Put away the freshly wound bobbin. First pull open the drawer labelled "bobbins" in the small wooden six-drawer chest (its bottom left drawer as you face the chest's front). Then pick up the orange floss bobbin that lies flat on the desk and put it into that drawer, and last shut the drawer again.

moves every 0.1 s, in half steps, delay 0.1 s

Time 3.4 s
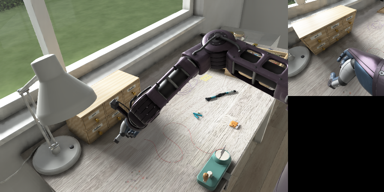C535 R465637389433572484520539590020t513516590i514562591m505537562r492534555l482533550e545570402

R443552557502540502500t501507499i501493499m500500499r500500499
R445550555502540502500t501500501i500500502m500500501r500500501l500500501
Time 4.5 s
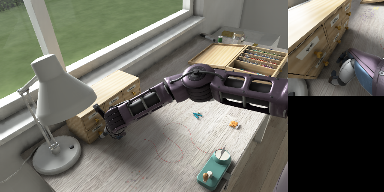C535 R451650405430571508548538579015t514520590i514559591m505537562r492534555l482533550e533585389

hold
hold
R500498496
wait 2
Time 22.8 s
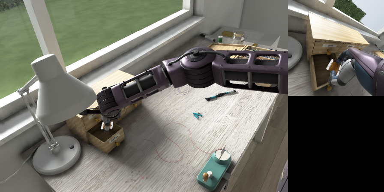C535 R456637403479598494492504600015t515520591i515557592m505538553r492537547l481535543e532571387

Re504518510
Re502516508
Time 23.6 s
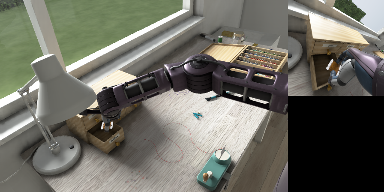C535 R457637403479598494492504600015t515520591i515557592m505538553r492537547l481535543e533578390

Re502512502
Re502512502
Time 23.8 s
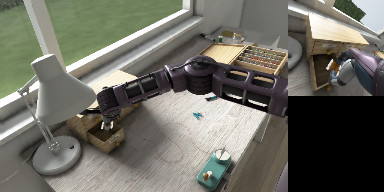C535 R457636403479598494492504600015t515520591i515557592m505538553r492537547l481535543e533579390

R500502498e498506498
Re498504498
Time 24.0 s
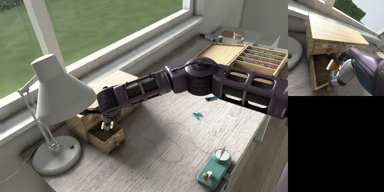C535 R457637404479598494492504600015t515520591i515557592m505538553r492537547l481535543e534580390

hold
hold
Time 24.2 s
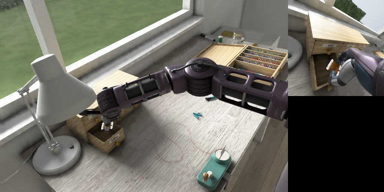C535 R456637403479598494492504600015t515520591i515557592m505538553r492537547l481535543e533580390

hold
R498502498
R490514498
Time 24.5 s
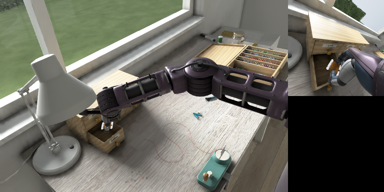C535 R456637403479598494492504600015t515520591i515557592m505538553r492537547l481535543e533580390

R480526500
R478538500e479520468
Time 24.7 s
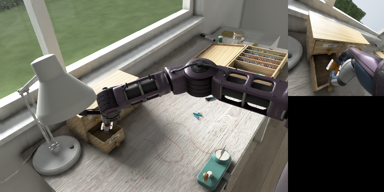C535 R456638404479598494492504600015t515520591i515557592m505538553r492537547l481535543e533581389

R484544498e483526472
R490546498e492538480
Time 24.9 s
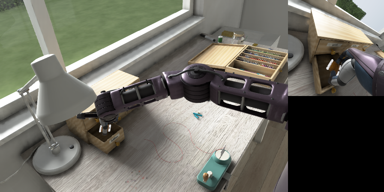C535 R453643404479598494492505600015t515520591i515557592m505538553r492537547l481535543e530585385

R496546496e496544486
R498542498e498540488
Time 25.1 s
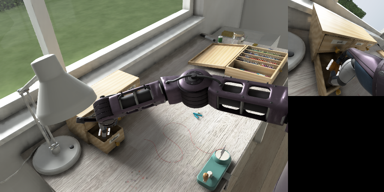C535 R452647404479598494492505600015t515520591i515557592m505538553r492537547l481535543e529589383

R498534500
R496526500t499509497
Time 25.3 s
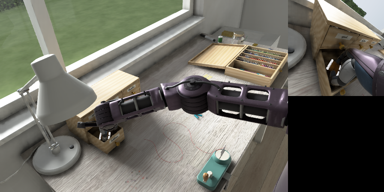C535 R452651404479598494492505600015t515520591i515557592m505538553r492537547l481535543e529592382

R496520498502500500500t499506498i501493497
R496514498506502496500t500502499i500497499
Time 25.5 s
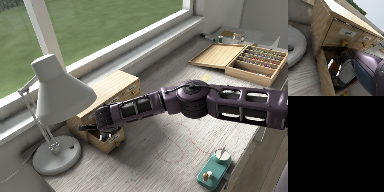C535 R451654404479598494492504600015t515520591i515557592m505538553r492537547l481535542e528594380

R498508498508504494500t500499500i500501500
R500502498506502496500t500496500i500503500
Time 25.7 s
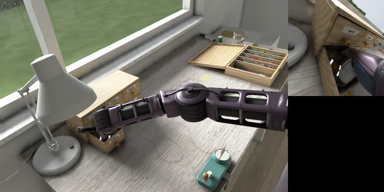C535 R451655404481598496493502600016t515520591i514557592m505538553r492537547l481535542e526595377

R500494496t500495500i500504500
R504482498502500500500
